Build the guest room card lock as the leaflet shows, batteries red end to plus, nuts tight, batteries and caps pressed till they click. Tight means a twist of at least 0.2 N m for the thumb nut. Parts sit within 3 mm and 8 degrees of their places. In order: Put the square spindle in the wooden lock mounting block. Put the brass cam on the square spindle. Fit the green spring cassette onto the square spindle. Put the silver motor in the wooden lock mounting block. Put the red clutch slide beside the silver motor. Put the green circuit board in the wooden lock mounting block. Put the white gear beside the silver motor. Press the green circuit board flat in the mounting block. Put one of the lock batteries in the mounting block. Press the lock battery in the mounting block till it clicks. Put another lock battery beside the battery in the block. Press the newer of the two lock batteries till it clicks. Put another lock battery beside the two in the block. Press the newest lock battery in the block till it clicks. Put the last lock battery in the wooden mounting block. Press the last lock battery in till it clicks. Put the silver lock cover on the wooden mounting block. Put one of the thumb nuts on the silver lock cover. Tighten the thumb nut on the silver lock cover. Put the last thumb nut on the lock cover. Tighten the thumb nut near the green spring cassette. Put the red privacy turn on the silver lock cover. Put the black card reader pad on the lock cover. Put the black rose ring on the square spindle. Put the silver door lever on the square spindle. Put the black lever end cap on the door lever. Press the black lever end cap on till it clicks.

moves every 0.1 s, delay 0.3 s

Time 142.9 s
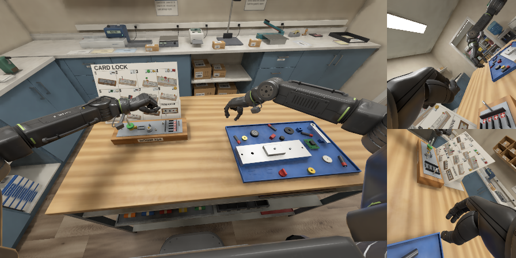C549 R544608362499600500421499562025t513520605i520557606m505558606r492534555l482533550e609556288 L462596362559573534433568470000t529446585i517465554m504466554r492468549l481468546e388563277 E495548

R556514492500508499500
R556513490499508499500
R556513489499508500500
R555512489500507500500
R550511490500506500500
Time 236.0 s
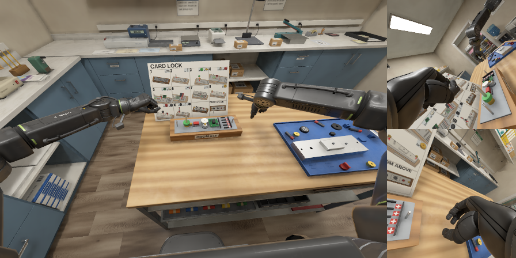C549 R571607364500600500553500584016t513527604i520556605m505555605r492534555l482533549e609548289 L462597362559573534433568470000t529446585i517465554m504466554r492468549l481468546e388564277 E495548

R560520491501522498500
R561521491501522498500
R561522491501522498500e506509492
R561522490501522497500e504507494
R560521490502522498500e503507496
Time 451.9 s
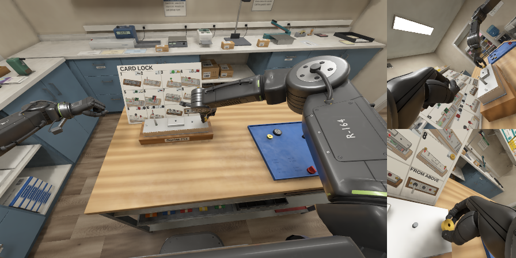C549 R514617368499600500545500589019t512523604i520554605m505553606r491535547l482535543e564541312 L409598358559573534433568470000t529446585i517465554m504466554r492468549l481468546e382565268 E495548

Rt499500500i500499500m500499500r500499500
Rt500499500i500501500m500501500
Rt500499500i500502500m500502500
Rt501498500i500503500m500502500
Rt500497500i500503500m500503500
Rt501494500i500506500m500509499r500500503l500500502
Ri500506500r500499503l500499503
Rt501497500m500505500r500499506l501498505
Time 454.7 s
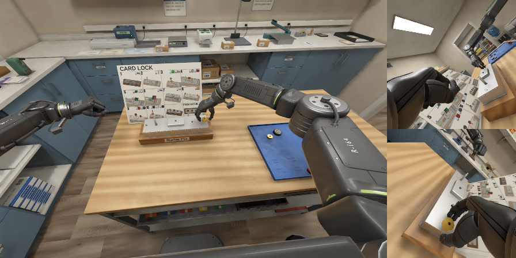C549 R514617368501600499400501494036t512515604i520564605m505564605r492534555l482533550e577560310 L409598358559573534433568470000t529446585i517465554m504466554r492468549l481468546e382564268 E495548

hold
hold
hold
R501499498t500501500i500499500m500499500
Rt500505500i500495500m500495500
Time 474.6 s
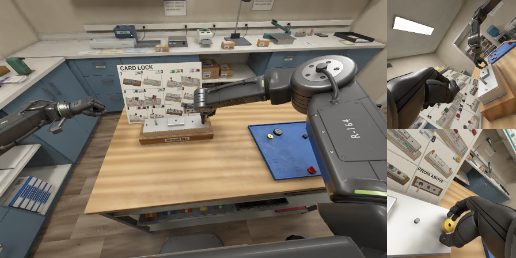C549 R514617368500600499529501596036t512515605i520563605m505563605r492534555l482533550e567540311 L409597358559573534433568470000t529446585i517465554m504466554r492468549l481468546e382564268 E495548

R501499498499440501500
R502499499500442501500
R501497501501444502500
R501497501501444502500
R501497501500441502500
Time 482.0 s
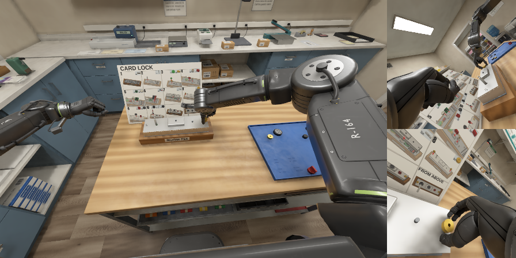C549 R514617368500600500534500594037t512515604i520564606m505564605r492534555l482533550e568540311 L409598358559573534433568470000t529446585i517465554m504466554r492468549l481468546e382564268 E495548

R502498499500441501500
R502498500501443501500e516522497
R502498501501444502500e511536500
R501498501501442502500e502544503
R502499500500440502500e487545508
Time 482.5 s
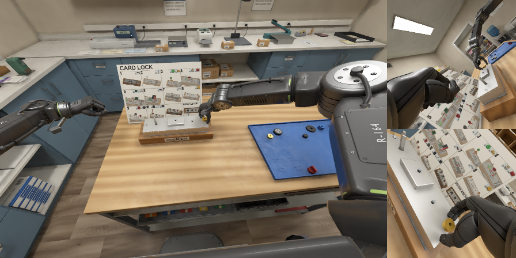C549 R514616367502600497446503584037t512515604i520564606m506564605r492534556l483533550e581542307 L409597358559573534433568470000t529446585i517465554m504466554r492468549l481468546e382564268 E495548

R501500499499438503500e471539511
R500499498499441503500e458529514
R498499498499451503500
R498499497500464501500
R499500497500479500500
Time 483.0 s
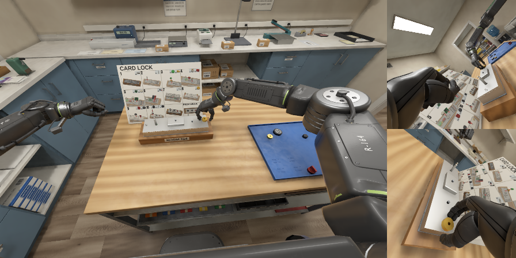C549 R515616368503600500402503519037t512515604i520564606m506564605r492534556l483533550e581556308 L409597358559573534433568470000t529446585i517465554m504466554r492468549l481468546e382564268 E495548

hold
hold
R502499499
hold
Rt501501500i500498500m500499500
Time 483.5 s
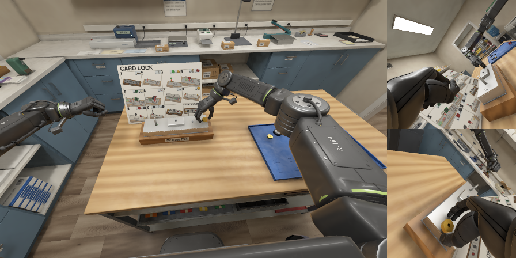C549 R514617368501600500404501471037t512515604i520564606m506564605r492534556l483533550e569562312 L409598358559573534433568470000t529446585i517465554m504466554r492468549l481468546e382564268 E495548

Rt501505500i500494500m500495500
hold
Rt500505500i500494500m500495500
Rt500504500i500494500m500495500
Rt500504500i500494500m500495500
Rt500504500m500495500
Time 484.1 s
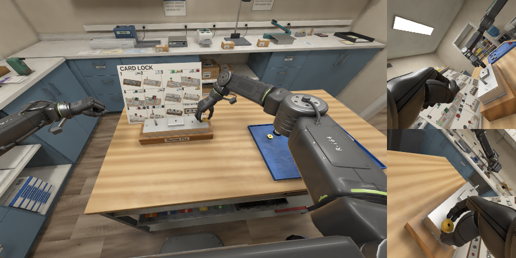C549 R514617368501600500404501471029t513518605i520559606m506560605r492534556l483533550e568562312 L409598358559573534433568470000t529446585i517465554m504466554r492468549l481468546e382564268 E495548

Rt500502499i500497499m500499499
Rt500507498i500495498m499497498r500500499l500500499
Rt501512497i499493498m499495498r500500497l500500498
Rt501514497i499492498m499494498
R502499498500507500500i499491498m500494498l500500498
R501500498500516500500r500500498l500500498
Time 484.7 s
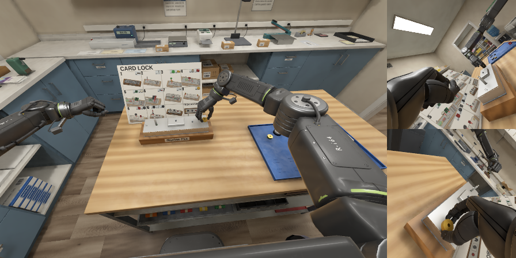C549 R514617368501600500404501471021t513522604i520555606m505555605r492534555l482533549e568562312 L409598358559573534433568470000t529446585i517465554m504466554r492468549l481468546e382564268 E495548

R501500498500528500500t500513496r500500498
R501500498501537500500t501513496r500500498l501501498e534490491
R501499498501544501500i498492497r500500498e535483489
R501499499501547501500e529477491
R502499499501548501500t504513496r499500498l500500498e520470492
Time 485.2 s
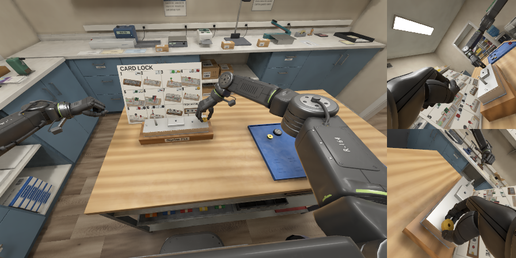C549 R514617368502600499401502489019t511523604i521553606m505554605r492534551l482533546e573561311 L409598358559573534433568470000t529446585i517465554m504466554r492468549l481468546e382564268 E495548

R502499498501548501500e509462495
R502499498500548501500e498458497
R501499498500548501500t503513497i498491498r500501499l500501499e493467499
R501500498500548501500e492484501
R501499498501548501500
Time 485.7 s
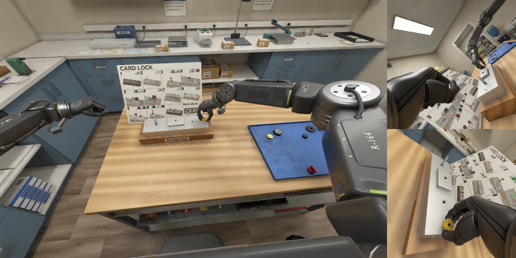C549 R514617368502600500415502552019t512523604i521554605m505554605r492534549l482534544e584551307 L409598358559573534433568470000t529446585i517465554m504466554r492468549l481468546e382564268 E495548

R501499499501549501500
R501499499501549501500t503511497i498490497m500493498r500501499
R501499499501550500500
R501499499501549500500e469502511
R501500499501549499500e462499511
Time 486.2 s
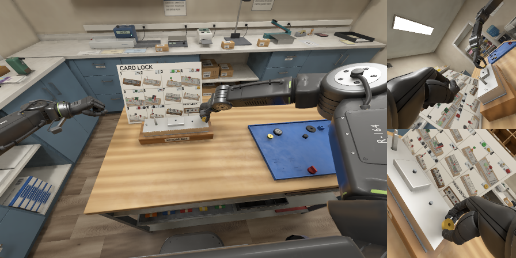C549 R514616368500600498466502594018t512524604i521555606m505555605r492535548l482535543e581542307 L409597358559573534433568470000t529446585i517465554m504466554r492468549l481468546e382564268 E495548

R501500499500549499500e458498510
R500500499500543499500e459497508
R500500499500534499500t503514496m500495498r500501500e463495506
R501499499500522499500e474495503
R501499499
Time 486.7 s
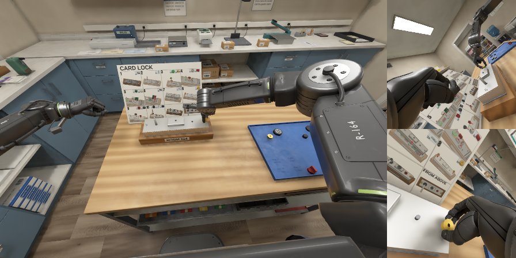C549 R514616368499600500532501595019t513523604i521554606m505554605r492535547l482535543e570542311 L409597358559573534433568470000t529446585i517465554m504466554r492468549l481468546e382564268 E495548

hold
hold
hold
Rt502509498i499494498m500497499
Rt500502500i500499500m500499500
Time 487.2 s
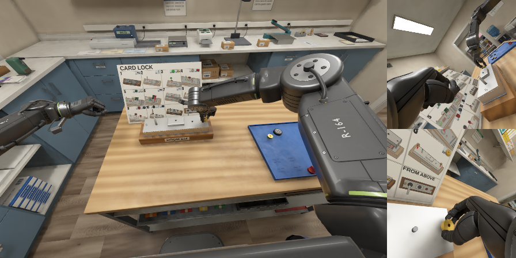C549 R514616368500600500554500584019t513522604i520553606m505554605r492536547l482535543e561540312 L409597358559573534433568470000t529446585i517465554m504466554r492468549l481468546e382564268 E495548

Rt500499500i500501500m500501500
Rt500499500i500502500m500501500
Rt501498500i500502500m500502500
Rt501498500i500503500m500503500
Rt501494500i500508500m500507500r500500501l500500501
Rt500495500i499508500m500507500r500500503l501498502
Rr500499504l500498504
Rr500498506l500499503
Rl500500502
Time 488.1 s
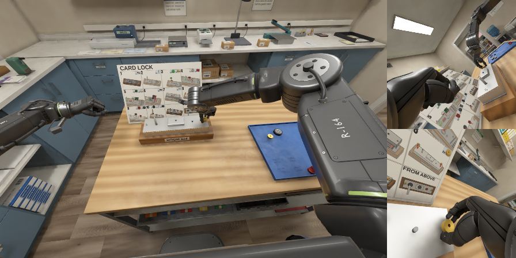C549 R514616368500600500555500584031t513517605i521560606m505560605r492536548l482535543e561540312 L409597358559573534433568470000t529446585i517465554m504466554r492468549l481468546e382564268 E495548

Rl500500501
Rr500500502l500500501
Rl500500501
R502500499500497500500l500500501
R501500498500486500500l500500501
R501500498500473500500l500500502
R501499498500458501500e532495494
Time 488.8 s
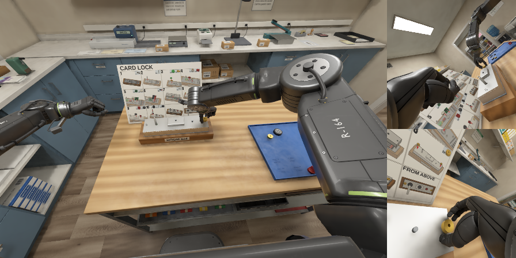C549 R514616368500600500555500584037t513515605i520564606m505564605r492534555l482533548e561540312 L409597358559573534433568470000t529446585i517465554m504466554r492468549l481468546e382564268 E495548

R502499498500447501500e539496491
R502499498500441501500e544505489
R502500498500438501500e541510489
R502499498500439501500
R502499499500440501500
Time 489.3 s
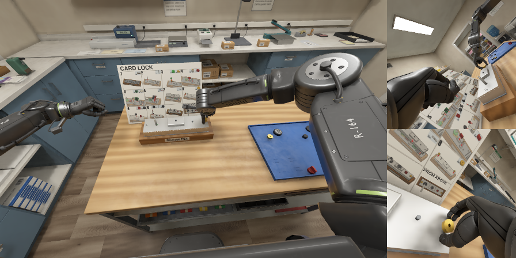C549 R514617368500600499518501598037t513515605i520564606m505564605r492534556l482533550e570539311 L409598358559573534433568470000t529446585i517465554m504466554r492468549l481468546e382564268 E495548

R501498500500442501500
R501498502501444501500e514539499
R501498502501443502500
R502499500500441502500
R501498498499439503500
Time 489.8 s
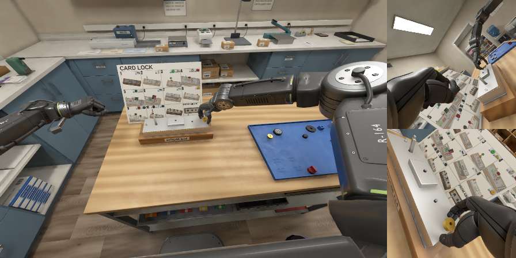C549 R514617367502600498439503579037t513515605i520564606m505564605r492534556l482533550e582542307 L409597358559573534433568470000t529446585i517465554m504466554r492468549l481468546e382564268 E495548

R500499497499438503500e460529514
R499499497499446503500e454516514
R499499498500458502500
R499499498500474501500
hold
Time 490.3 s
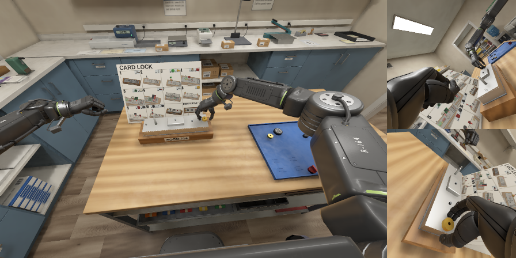C549 R514616368503600499400503509037t513515605i520564606m505564605r492534556l482533550e579559309 L409597358559573534433568470000t529446585i517465554m504466554r492468549l481468546e382564268 E495548

hold
hold
hold
hold
R501499499t500505500i500494500m500495500
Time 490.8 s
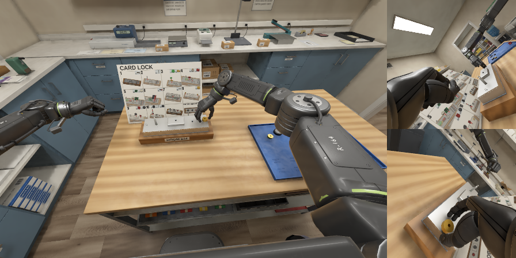C549 R514616368501600500404500471037t513515605i520564606m505564605r492534556l482533550e569561312 L409597358559573534433568470000t529446585i517465554m504466554r492468549l481468546e382564268 E495548

hold
Rt500505500i500493500m500495500
Rt500505500i500493500m500495500
Rt500504500i500493500m500495500
Rt500505500i500497499m500495500
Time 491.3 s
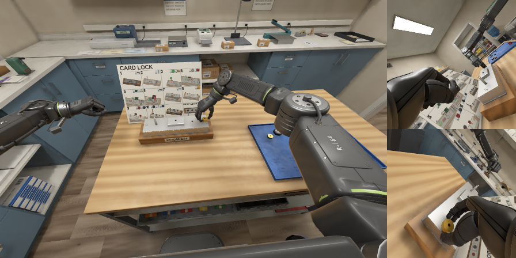C549 R514616368501600500404501471028t513518605i520559606m505559605r492534556l482533550e568561312 L409597358559573534433568470000t529446585i517465554m504466554r492468549l481468546e382564268 E495548

Rt500500499m500494500
Rt500505499i499494499m500498499
Rt501510497i499491498m500496497r500500498l500500498
Rt501515497i499490498m500495497l501500498
R502499499500503500500t501512497i499492498r500500497
R502499498500512500500l501500498
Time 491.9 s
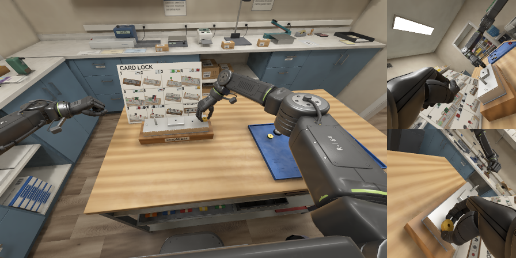C549 R514616368501600500404501471021t513521604i520555606m505554606r492534556l482533550e569561312 L409597358559573534433568470000t529446585i517465554m504466554r492468549l481468546e382564268 E495548

R501500498501522500500t501509498m500496499r500500498
R501500498501534500500r500500498l500500498
R501500499501542500500t502511497i498492497m500495498r500500498l500500498e534488490
R501500499500546500500t503513496i498491497m499494497r500500498e530479490
R501500499500548501500r499500498l500500498
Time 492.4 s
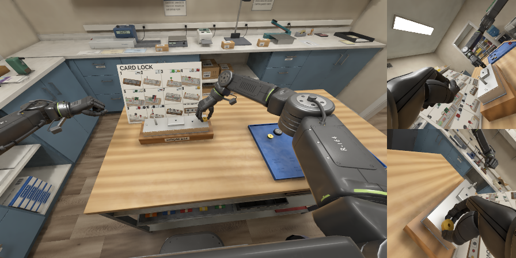C549 R514616368501600500402501481019t512522604i521554606m505555605r492534552l483533547e572561311 L409597358559573534433568470000t529446585i517465554m504466554r492468549l481468546e382564268 E495548

R501500499500548501500r499500498
R501500498501549501500m500495498r500501498l500501499
R502500497501548501500l500501499e496463498
R501500497501548501500e490470500
R501500497500548501500
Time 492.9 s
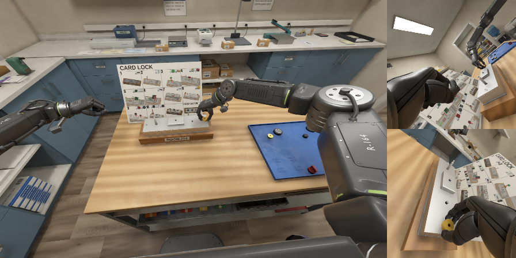C549 R514616368502600499409503542019t513522604i521554606m505554604r492534549l482533544e583552308 L409597358559573534433568470000t529446585i517465554m504466554r492468549l481468546e382564268 E495548

R501499498501548501500i498490497r499501499l500501499
R501499499501549501500
R501499499501549500500
R501499499501549500500e471501510
R501499498501549500500e466501511
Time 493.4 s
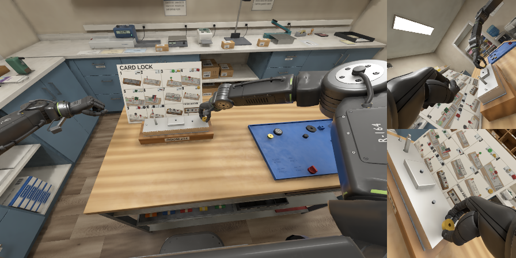C549 R514616368501600498455502589019t512523604i521554606m505555605r492535548l482534543e581540307 L409597358559573534433568470000t529446585i517465554m504466554r492468549l481468546e382564268 E495548

R501500498501549500500e461499510
R501500499500546500500e460500509
R501499499500537499500
R501499498500527499500
hold
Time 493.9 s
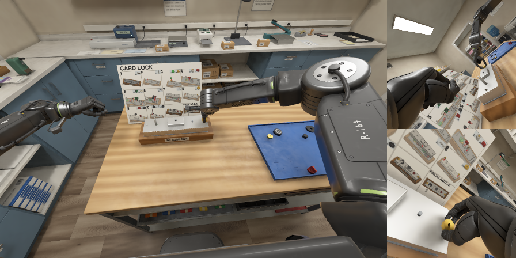C549 R514617368499600500521501598019t513523604i521554606m505554605r491536547l482535543e570541311 L409598358559573534433568470000t529446585i517465554m504466554r492468549l481468546e382564268 E495548

Rt501509498i498492498m500497499
hold
hold
Rt501508498i499493498
Rt501503499i500497499m500499499
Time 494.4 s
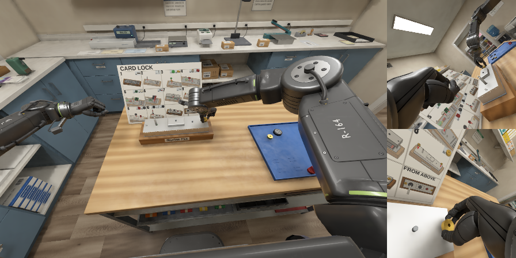C549 R514617368500600500554500584019t513522604i520554606m505554604r491536547l482535543e562541312 L409598358559573534433568470000t529446585i517465554m504466554r492468549l481468546e382564268 E495548

Rt500499500i500501500m500501500
Rt500499500
Rt500498500i499502500m500502500
Rt500497500m500502500
Rt500495500i500504499m500504500
Rt500494500i500510499m500506500r500499504l500499501
Rt500497500i500508499r500499503l500498505
Ri500504500r500499506l500499503
Rm500502500l501498503
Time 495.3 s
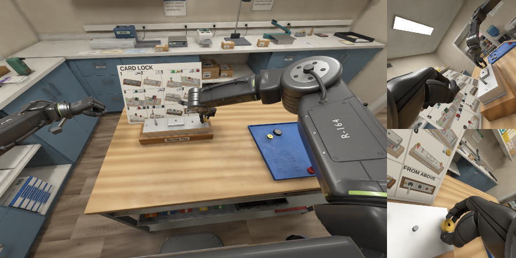C549 R514617368500600500554500584029t513518604i520559606m505559605r491536547l482535543e562541312 L409598358559573534433568470000t529446585i517465554m504466554r492468549l481468546e382564268 E495548

Ri500499500r500499504l501499503
Rr500500502
R501499499500491500500
R501499499500479500500r500500501l500500501
R502499499500463500500
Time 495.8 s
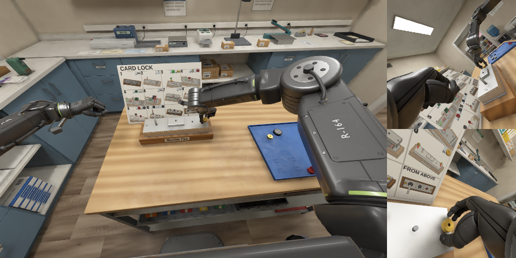C549 R514617368500600500554500584036t513515604i520564605m505564605r491534554l482532548e562541312 L409598358559573534433568470000t529446585i517465554m504466554r492468549l481468546e382564268 E495548

R502500499500451501500e536496492
R502500498499443501500l500501501e538497490
R501499498499439501500e538502489
R501499498499439500500e536510490
R501498499500439501500
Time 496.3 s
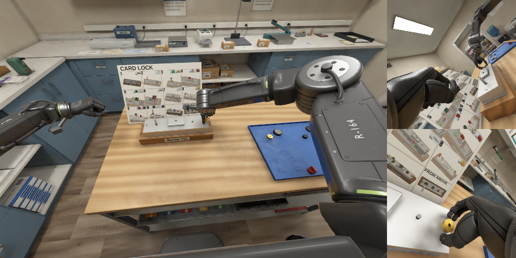C549 R514617368500600499517501599036t513515604i520564605m505564605r491534555l482532549e569541311 L409598358559573534433568470000t529446585i517465554m504466554r492468549l481468546e382564268 E495548

R502499500501441501500
R502499501501444502500
R502498501501444502500
R501497501500442502500
R501498499500439502500e484543508
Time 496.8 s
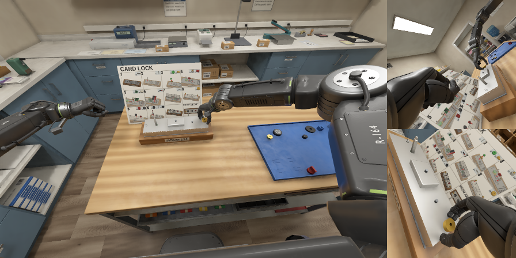C549 R514618367503600498437503578036t513515604i520564605m505564605r491534556l482533550e582543307 L409598358559573534433568470000t529446585i517465554m504466554r492468549l481468546e382565268 E495548

R500499498499438503500e467534512
R500499497499442503500
R499498497499453502500
R500499497500468501500
R500500497500482500500
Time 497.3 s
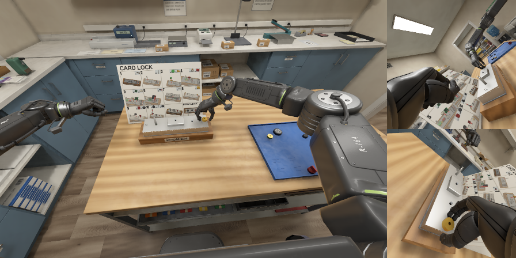C549 R514617368503600500400503507036t513515604i520564605m505564605r491534556l482533550e580557309 L409597358559573534433568470000t529446585i517465554m504466554r492468549l481468546e382564268 E495548

hold
R501500498500498500500
hold
hold
hold
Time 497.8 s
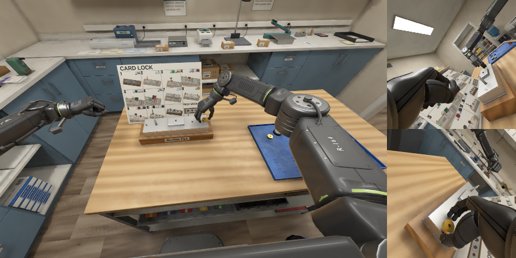C549 R514617367501600500404501471036t513515604i520564605m505564605r491534556l482533550e569562312 L409598358559573534433568470000t529446585i517465554m504466554r492468549l481468546e382564268 E495548

hold
Rt500504500i500495500m500496500
hold
Ri500495500m500496500
Rt500503500i500495500m500496500
Rt500503500i500495500m500496500
Ri500495500m500496500
Rt500503500i500495500m500496500
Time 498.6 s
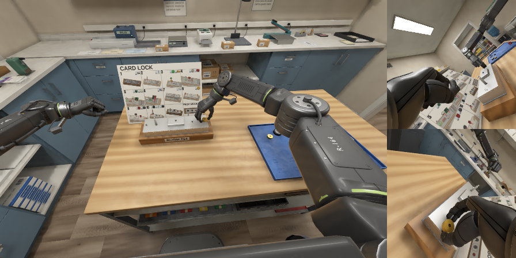C549 R514617368501600500404501471028t513519604i520559605m505560605r491534556l482533550e569562312 L409598358559573534433568470000t529446585i517465554m504466554r492468549l481468546e382564268 E495548

Rt500499500i499500500m500496500
R502499499500504500500t500501500i499498500m501500500
R502500499500512500500t500507499i499496499m500498499r500500499l500500499
R502500499500523500500t501512497i499494498m500496498r500500497l500500498
R502500499501535500500i499493498m500495498l501500498e532490492
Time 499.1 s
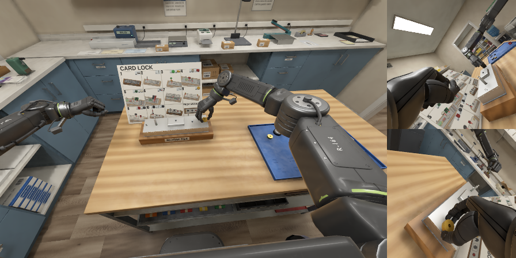C549 R514617368501600500404501471022t513520604i520555606m505555605r491534556l482533550e569562312 L409598358559573534433568470000t529446585i517465554m504466554r492468549l481468546e382564268 E495548

R502499499501543500500t501511497i499493498m500494498l501500498e535485490
R502499499501547500500r500500498l501500498e531478490
R502499499500548501500r500500498e522471491
R502499499500548501500r500500498l500500498e512464494
R502499498501548501500e501458497
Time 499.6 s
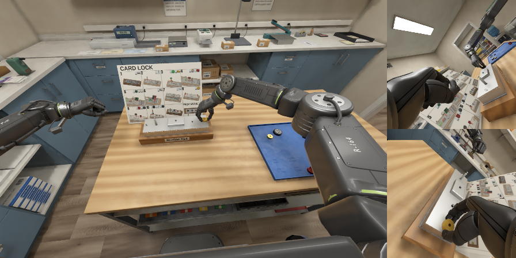C549 R514617368502600500401502511019t512523604i520554606m505556605r491534553l482533548e578559310 L409597358559573534433568470000t529446585i517465554m504466554r492468549l481468546e382564268 E495548

R502499498501548501500t502510498r500500498l500500498e494463499
R502499498501548501500e493479500
R502499498501548501500e491492502
R501499499501549501500i498492498r500501498l500501499
R501498499501549500500
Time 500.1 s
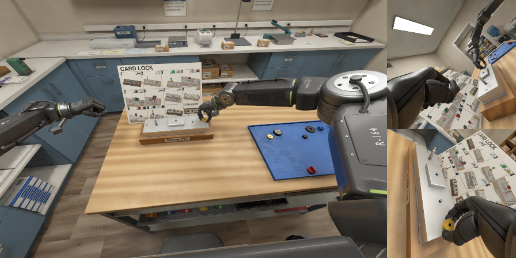C549 R514617368502600499429502570019t512523604i520554606m505556605r492534550l482533545e584545307 L409598358559573534433568470000t529446585i517465554m504466554r492468549l481468546e382564268 E495548

R501499499501549500500
R501499499501549499500e471501510
R501499499501549499500i499491497r500501499l500501499e466500511
R501499499501549499500e460497510
R501499498501545499500e460497509
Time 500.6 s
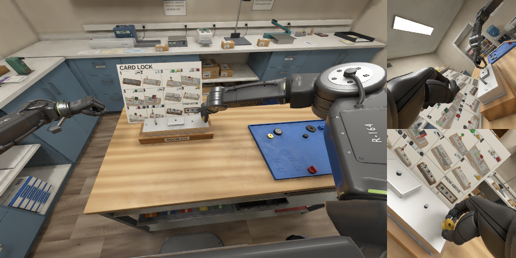C549 R514616368500600498482502598019t513524604i520555606m505556605r492534548l482534544e579542308 L409597358559573534433568470000t529446585i517465554m504466554r492468549l481468546e382564268 E495548

R501498498501536499500e464494506
R501498498500525499500e472494503
Re482495501
R501498498500506499500t502508498i498494498m500496498r500501500
Rt502507498
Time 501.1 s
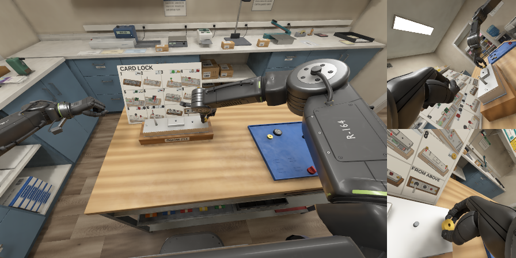C549 R514617368499600499548501588019t513523604i521554605m505555605r492535547l482535543e565542312 L409598358559573534433568470000t529446585i517465554m504466554r492468549l481468546e382564268 E495548

Rt502508498
Rt502509497i499492497m500495498
Rt502508498i499493498
Rt500503499i499498499m500498499
Rt500499500i500501500m500501500
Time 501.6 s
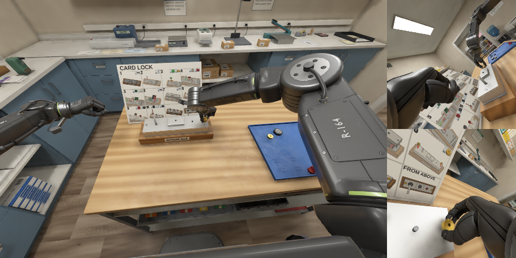C549 R514617368500600499555501584020t513523604i520555605m505556605r492536547l482535543e561540312 L409597357559573534433568470000t529446585i517465554m504466554r492468549l481468546e382564267 E495548

Rt500499500i500501500m500501500
Rt500498500i500502500m500502500
Rt500497500i500502500m500502500
Rt500495500i499506500m500505500r500500501l500500501
Rt500495500i500507500m500506500r500498503l501498502
Ri500505500m500504500r500499503l501497503
Rt500497500i500502500r500499505l500499503
Rr500499504l500500503
R502500499r500499504l500500502
